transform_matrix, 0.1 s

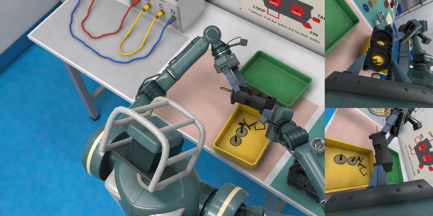R 464 -137 138, 50 68 -54, 70 4 71, 0. L 518 -6 137, -43 -75 -49, -70 -6 71, 73. Base. Camera -365 -492 1594, 39 39 -83, 54 -83 -14
right matrix: -0.508 0.703 0.497 0.464 0.729 0.045 0.683 -0.137 0.458 0.710 -0.536 0.138; gripper: 0.000
left matrix: 0.565 -0.703 -0.433 0.518 -0.654 -0.061 -0.754 -0.006 0.503 0.709 -0.494 0.137; gripper: 0.073
base: 0.000 0.000 0.000

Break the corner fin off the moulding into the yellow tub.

right matrix: -0.511 0.700 0.498 0.465 0.728 0.044 0.685 -0.131 0.458 0.712 -0.532 0.146
left matrix: 0.565 -0.705 -0.429 0.517 -0.655 -0.066 -0.753 -0.007 0.502 0.706 -0.499 0.137; gripper: 0.064
